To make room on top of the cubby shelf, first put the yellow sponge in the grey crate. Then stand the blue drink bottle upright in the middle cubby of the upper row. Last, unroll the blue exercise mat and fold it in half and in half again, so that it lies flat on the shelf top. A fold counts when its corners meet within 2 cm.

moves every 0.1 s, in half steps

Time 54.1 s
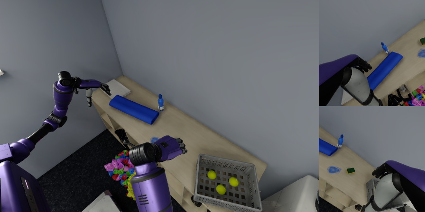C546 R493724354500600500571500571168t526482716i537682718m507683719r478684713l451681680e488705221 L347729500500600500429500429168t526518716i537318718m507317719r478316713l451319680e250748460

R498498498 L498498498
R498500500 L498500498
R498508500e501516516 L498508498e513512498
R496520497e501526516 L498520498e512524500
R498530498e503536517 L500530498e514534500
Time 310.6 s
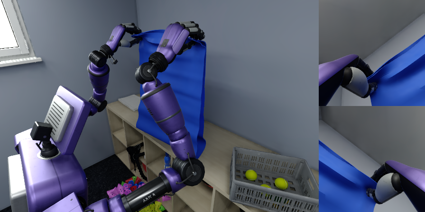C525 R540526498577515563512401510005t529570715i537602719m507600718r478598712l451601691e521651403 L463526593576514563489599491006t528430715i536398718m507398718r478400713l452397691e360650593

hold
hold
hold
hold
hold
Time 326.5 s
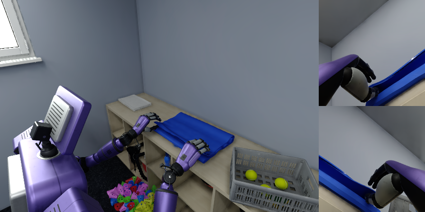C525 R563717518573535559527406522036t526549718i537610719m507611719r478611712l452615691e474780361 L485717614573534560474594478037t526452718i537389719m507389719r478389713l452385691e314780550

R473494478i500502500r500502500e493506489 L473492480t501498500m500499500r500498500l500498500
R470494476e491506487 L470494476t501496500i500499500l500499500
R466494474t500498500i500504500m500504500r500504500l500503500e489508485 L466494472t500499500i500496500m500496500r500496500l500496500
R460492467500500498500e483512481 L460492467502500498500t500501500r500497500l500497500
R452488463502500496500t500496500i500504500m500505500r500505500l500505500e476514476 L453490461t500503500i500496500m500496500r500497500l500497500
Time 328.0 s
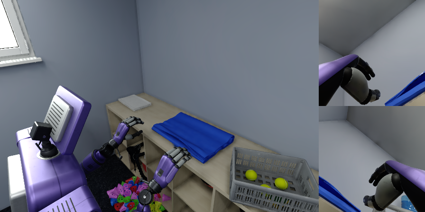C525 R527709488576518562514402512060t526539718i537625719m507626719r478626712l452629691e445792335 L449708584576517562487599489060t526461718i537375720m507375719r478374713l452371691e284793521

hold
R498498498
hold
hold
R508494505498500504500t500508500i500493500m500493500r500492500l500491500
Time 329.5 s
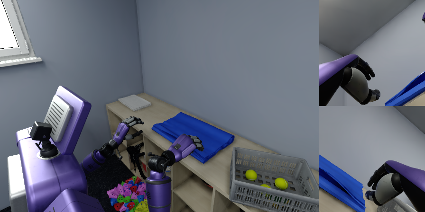C525 R548703504557568546553427543014t527563716i537603719m507603719r478603713l452607691e484771377 L449708584576517563487599489060t526461718i537375720m507375719r478374713l452371691e284793520

R548504535478500527500t500498500i500501500m500501500e562426568
R548514535478500527500t500499501i500500501m500499500e573416545
R550516533478502527500t498488505i501504503m500502502e565416541
R552516532478502527500t499497501i500502500m500500501e544424553
R550516535480500527500t500506498i500497499m500498499e537424553
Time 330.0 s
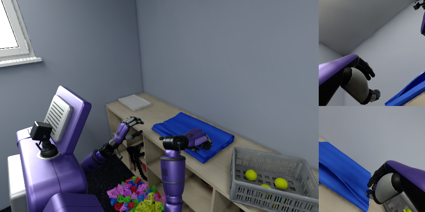C525 R560708512537588529568453556010t527565717i537601719m507602719r478603713l452606691e501748393 L449708584576517563487599489060t526461718i537375720m507375719r478374713l452371691e284793520

R550520537480500527500t500498501i500501501m500501500e548412537
R552520536480500527500i500501501m500501500e548406531
R550522531482502523500e534416532
R544524531487502521500e528422524
R534530526491500515500t500499500e521440515
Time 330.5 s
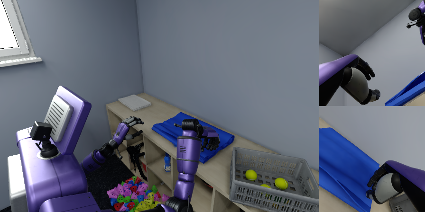C525 R573717521508600505577491564014t526562718i537602719m507602719r478603713l452606691e512720404 L449708584576517563487599489060t526461718i537375720m507375719r478374713l452371691e284793521

R529536518495502510500e511464509
R517538513500502506500e508482499
R512534507502502502500e507494492
R506526502
R502520500504500496500
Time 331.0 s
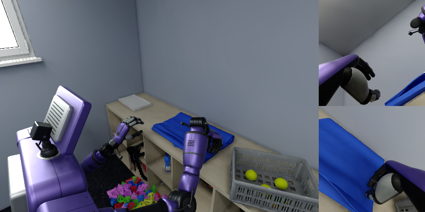C525 R577726524498600498577502563014t526562718i537602719m507602719r478603713l452606691e515712405 L449708584576517562487599489060t526461718i537375720m507375719r478374713l452371691e284793521

R500514498
R498510498
R498512498m500500501
R498512498
R496512496i500501501
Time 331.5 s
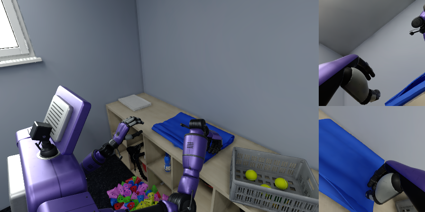C525 R577727524500600500577500564015t526561718i537601719m507602719r478603713l452606691e515714404 L449708584576517562487599489060t526461718i537375720m507375719r478374713l452371691e284793521

R494512494t500502500
R492512493t500501499
R491512491
hold
R492512493
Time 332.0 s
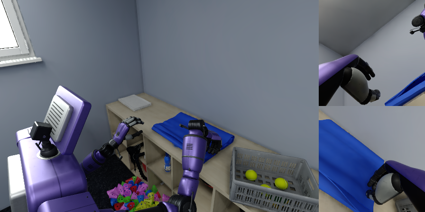C525 R576727524501600501577499564014t527564716i537604720m507604720r478603713l452606691e515716402 L449708584576517562487599489060t526461718i537375720m507375719r478374713l452371691e284793521

Rt500498501i500497499
Rm500498499
Rt499497502i500496499
Ri500496499m500497499
Rt499496501i500495498
R494512494m500497499
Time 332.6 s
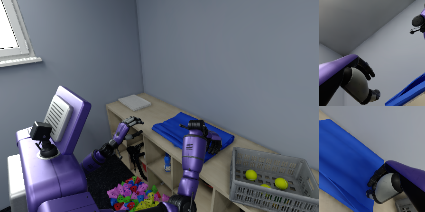C525 R576727523501600501577499564013t527564718i537604720m507603720r478603713l452606691e515716402 L449708584576517562487599489060t526461718i537375720m507375719r478374713l452371691e284793521

R492510493t499495501i500495498
R489510491
R489508489t499494501
R489506489
R491506491m501498499
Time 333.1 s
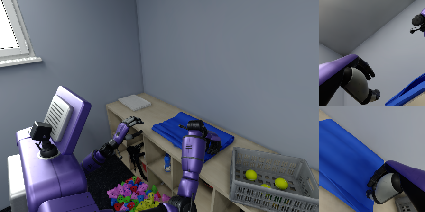C525 R574727522501600500577499564011t527564717i537600718m507603720r478603713l452606691e515717401 L449708584576517562487599489060t526461718i537375720m507375719r478374713l452371691e284793521

R492506493t498493502i500499500
hold
Rt498492502
Ri500500501m500497499
Ri500501501
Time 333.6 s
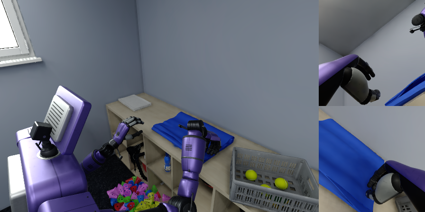C525 R574727522500600500577500564012t527563717i537600719m508603719r478603713l452606691e515717401 L449708584576517562487599489060t526461718i537375720m507375719r478374713l452371691e284793521

R496500496t498491502
R494492496500500500500i500502500
R494476494502500498500
R492458493504500494500t498495501m499500500
R479452483507500490500t499498500m499502501
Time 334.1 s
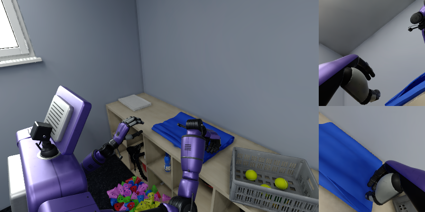C525 R573721521504600503577495563020t525555719i537602719m507600719r478603713l452606691e516717400 L449708584576517562487599489060t526461718i537375720m507375719r478374713l452371691e284793521

R460458467509500489500t500503500
R441470452511500487500t501506499
R428478441511500487500t502506499
R422490439509498487500e494554441
R428502443507498488500e492548445
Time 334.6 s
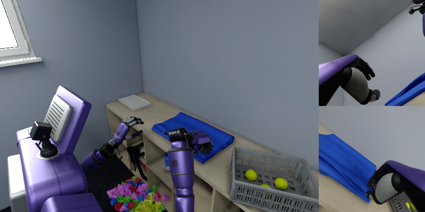C525 R557714507522596518574472561014t526561718i537602719m507602719r478603713l452606691e516731384 L449708584576517562487599489060t526461718i537375720m507375719r478374713l452371691e284793521

R443524456505498492500e487546455
R460542469502498496500
R477550480498500500500
R489546489496500504500
R494534498
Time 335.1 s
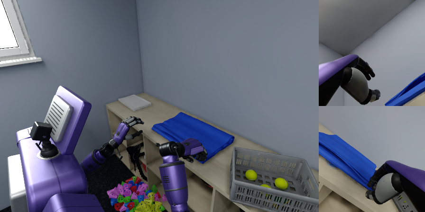C525 R549724501527594522573465559014t526561718i537602719m507602719r478603713l452606691e511744371 L449708584576517562487599489060t526461718i537375720m507375719r478374713l452371691e284793521

R498522500498498504500
R498510500
R498502498
hold
hold
R500498500
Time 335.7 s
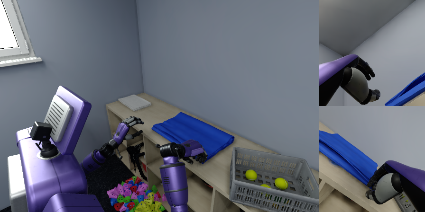C525 R549727501526594521573466560014t526561718i537602719m507602719r478603713l452606691e511745370 L449708584576517562487599489060t526461718i537375720m507375719r478374713l452371691e284793521

R502498502
R506498504
R510498507
R510498507
R510498507
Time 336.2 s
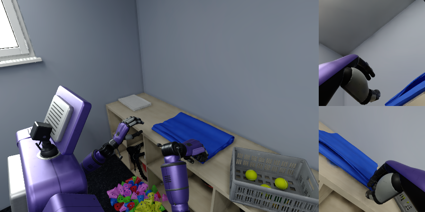C525 R551727503526594521573467560014t526561718i537602719m507602719r478603713l452606691e511744372 L449708584576517563487599489060t526461718i537375720m507375719r478374713l452371691e284793521

R509496509
R509496509
R509498509
R508498507
R506496504
